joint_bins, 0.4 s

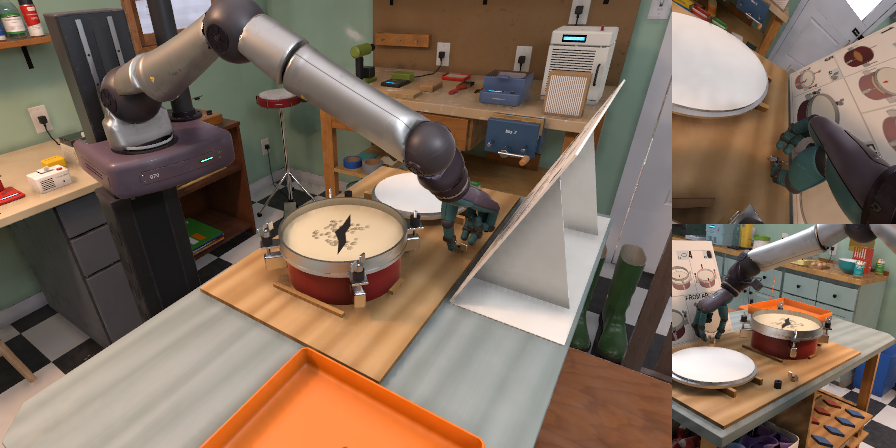R joints -14 68 8 49 34 51 -84, 676 301 33, 0 0 -100, 17 99 0, 26, tips 15 26 124, 24 67 125, 7 67 125, -10 41 63, -22 39 57. Torso joints 754. Base. Camera 1024 -319 469, -64 58 -50, 69 72 -5

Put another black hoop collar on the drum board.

128 105 126 130 123 145 143 69 128 128 128 128 128 128 128 128 128 128 127 130 128 128 129 128 128 128 128
